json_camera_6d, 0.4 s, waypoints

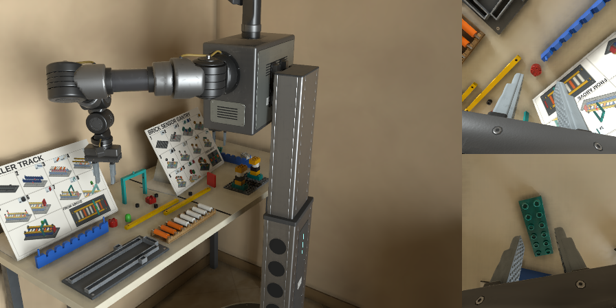R -60 -58 2394, -2 93 36, 100 4 -5, 41. L -425 87 1553, -2 93 36, -100 -4 4, 41. Base. Camera 855, 2 -93 -36
{"right": {"position": [-0.060, -0.058, 2.394], "rotation": [0.062, -0.357, 0.932, 0.998, 0.037, -0.052], "gripper": 0.041}, "left": {"position": [-0.425, 0.087, 1.553], "rotation": [-0.048, 0.357, -0.933, -0.999, -0.036, 0.037], "gripper": 0.041}, "base": [0.000, 0.000, 0.000]}

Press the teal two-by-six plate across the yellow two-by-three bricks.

{"right": {"position": [-0.061, -0.056, 2.393], "rotation": [0.056, -0.361, 0.931, 0.998, 0.038, -0.045], "gripper": 0.041}, "left": {"position": [-0.425, 0.087, 1.553], "rotation": [-0.052, 0.354, -0.934, -0.998, -0.038, 0.041], "gripper": 0.041}, "base": [0.000, 0.000, 0.001]}
